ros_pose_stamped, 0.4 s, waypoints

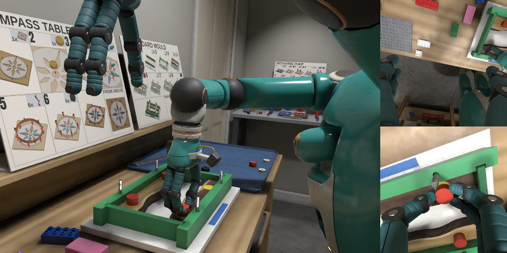R 425 99 929, 0 1 -100, 41 91 1, 18, tips 0 -19 145, 12 16 146, -12 16 147. L 470 337 1199, 0 0 -100, 0 -100 0, 126, tips 0 75 145, 12 -74 147, -12 -74 147. Base. Camera 298 702 1218, 19 -96 -19, -98 -20 5
right_pose: {position: {x: 0.4247, y: 0.0994, z: 0.9288}, orientation: {x: -0.212, y: -0.977, z: -0.004, w: 0.001}}
right_gripper: {position: 0.0180}
right_thumb: {thumb_x: 0.0000, thumb_y: -0.0192, thumb_z: 0.1451}
right_index: {index_x: 0.0115, index_y: 0.0160, index_z: 0.1459}
right_middle: {middle_x: -0.0115, middle_y: 0.0158, middle_z: 0.1466}
left_pose: {position: {x: 0.4701, y: 0.3368, z: 1.1991}, orientation: {x: 1.000, y: 0.001, z: 0.000, w: 0.000}}
left_gripper: {position: 0.1261}
left_thumb: {thumb_x: 0.0000, thumb_y: 0.0751, thumb_z: 0.1454}
left_index: {index_x: 0.0115, index_y: -0.0741, index_z: 0.1465}
left_middle: {middle_x: -0.0115, middle_y: -0.0741, middle_z: 0.1465}
base: {forward: 0.0000, left: 0.0000, turn_left: 0.000}

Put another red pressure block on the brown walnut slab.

right_pose: {position: {x: 0.4243, y: 0.0996, z: 0.9244}, orientation: {x: -0.212, y: -0.977, z: -0.003, w: 0.001}}
right_gripper: {position: 0.0033}
right_thumb: {thumb_x: 0.0000, thumb_y: -0.0044, thumb_z: 0.1392}
right_index: {index_x: 0.0115, index_y: 0.0063, index_z: 0.1422}
right_middle: {middle_x: -0.0115, middle_y: 0.0010, middle_z: 0.1407}
left_pose: {position: {x: 0.4699, y: 0.3365, z: 1.1992}, orientation: {x: 1.000, y: 0.001, z: 0.000, w: 0.000}}
base: {forward: -0.0001, left: -0.0002, turn_left: 0.000}
